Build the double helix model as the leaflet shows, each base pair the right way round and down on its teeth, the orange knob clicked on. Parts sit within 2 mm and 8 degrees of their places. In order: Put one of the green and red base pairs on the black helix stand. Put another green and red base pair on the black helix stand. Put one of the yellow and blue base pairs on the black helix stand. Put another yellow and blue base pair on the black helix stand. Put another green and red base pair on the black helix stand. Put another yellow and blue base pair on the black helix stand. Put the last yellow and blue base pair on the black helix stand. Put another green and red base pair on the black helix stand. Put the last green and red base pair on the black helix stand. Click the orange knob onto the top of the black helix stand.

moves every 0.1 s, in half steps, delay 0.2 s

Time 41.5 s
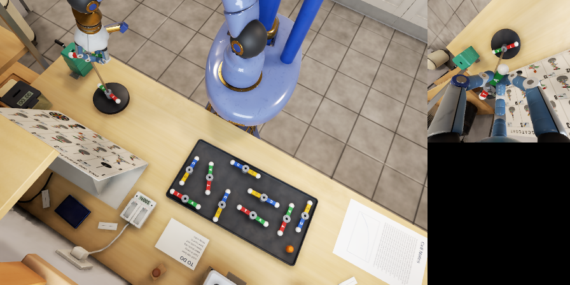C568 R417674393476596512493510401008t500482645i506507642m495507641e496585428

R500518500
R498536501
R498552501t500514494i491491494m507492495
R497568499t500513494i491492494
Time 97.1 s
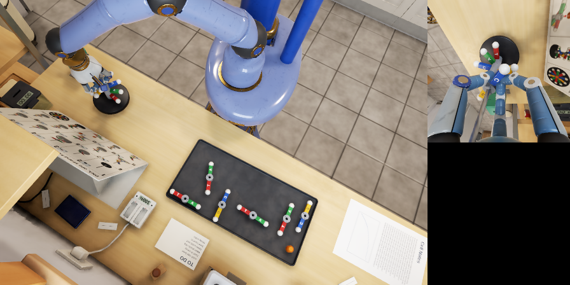C568 R410704388502598520403507476008t500483646i507508642m495507642e478599375

R500510500
R500506500t500516492i491491494m509491493
R499502498t500506498i497496498m503496498
R497500495t500499500i501500500m499500500
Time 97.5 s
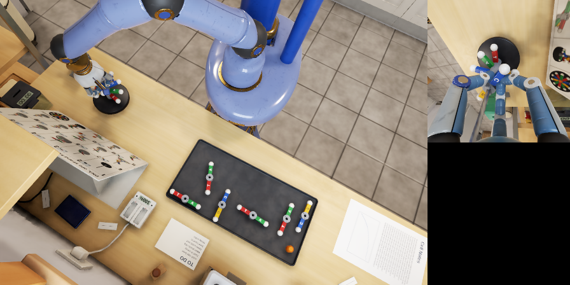C568 R410707388502598520403507476008t500483646i507508642m495507642e477600375

Rt500499500i501500500m499501500
Rt500499500i502501500m499501500
Rt500499499i502501500m498501500
Rt500497499i504502500m497502500
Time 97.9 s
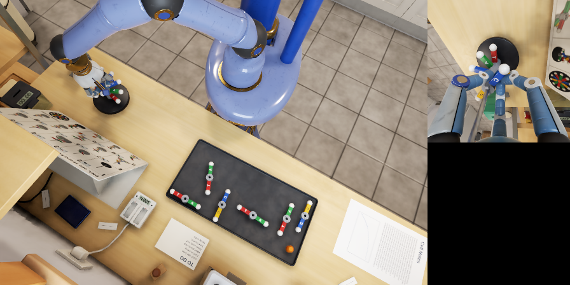C568 R410707388502598520403507476012t500480647i508509642m493508642e477600375

R500500500t500497499i504501500
Rm497502500
Rt500499500i505501502m494502502
Rt500499501i506501503m492501503
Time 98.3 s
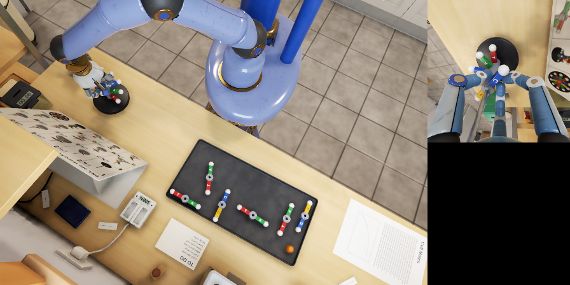C568 R410707388502598520403507475019t500477646i511510642m490510642e477600375

Ri507501503m492501503
R500494500i505501502m494501502
R499486498
R499482496i502501501
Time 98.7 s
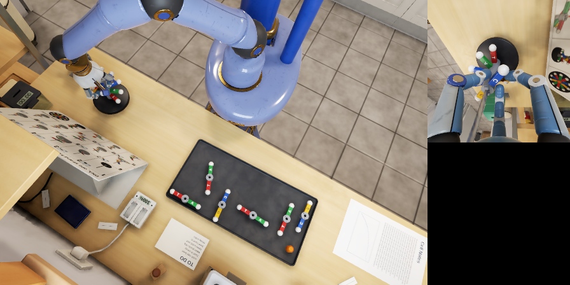C568 R410707388502598520403507475028t500476647i518511645m482511645e477600375

R501478494m499500501
R502470489
R508462480t500499500i501501501m499500501
R525464465500498500500
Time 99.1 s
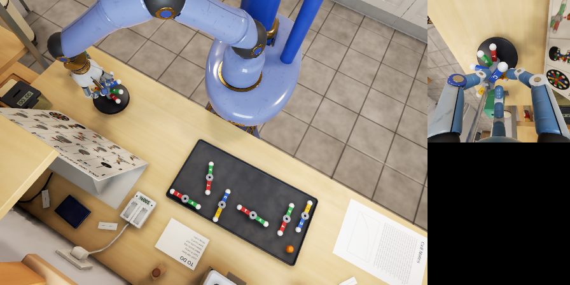C568 R410703387502598520403507475031t500476647i520512646m480512646e479598375

R541472449500494500500i501500500
R556484437502490499500
R567492427502484499500
R571502422500480500500
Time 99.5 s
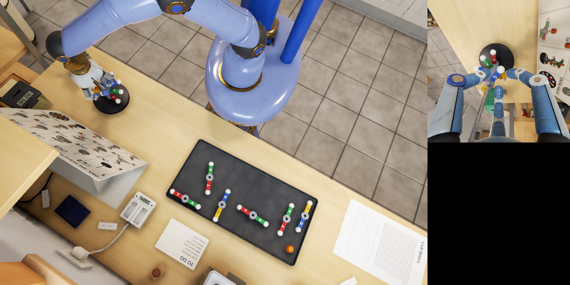C568 R416696378501598520404506473033t500475647i521512647m479512647e488593373

R573508421501480502500
R573516418501480502500
R572520420500478500500
R571520422500478500500
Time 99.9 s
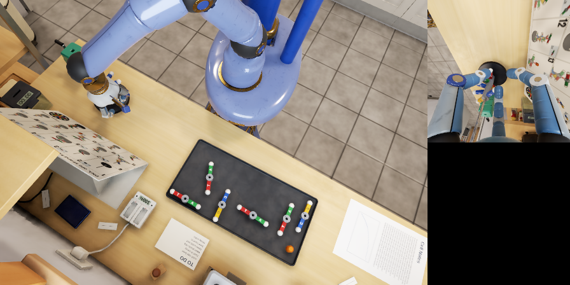C568 R431697361497598521409505459033t500475647i521512647m479512647e498588368

R572520424500478500500
R574522423498478501500
R574524423499478503500
R571524422501478502500
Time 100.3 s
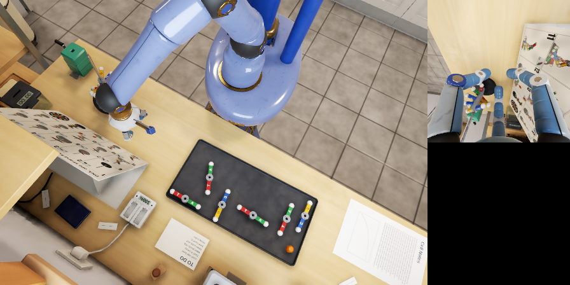C568 R446702344492598520417505445033t500475647i521512647m479512647e506587363

R567524423500478500500
R564524422498480501500
R565524421498480501500
R568524422498478501500
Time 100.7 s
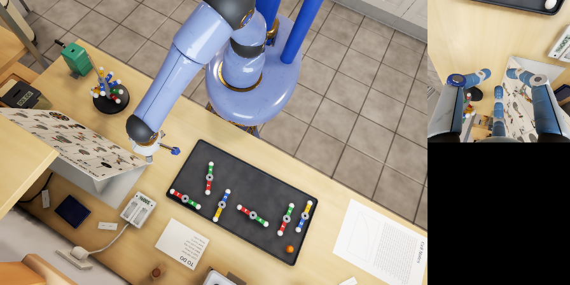C568 R461707328488597519427504432033t500475647i521512647m479512647e513589356

R568524422498478501500
R568524422499478503500
R565526421498478501500
R564528427498482501500
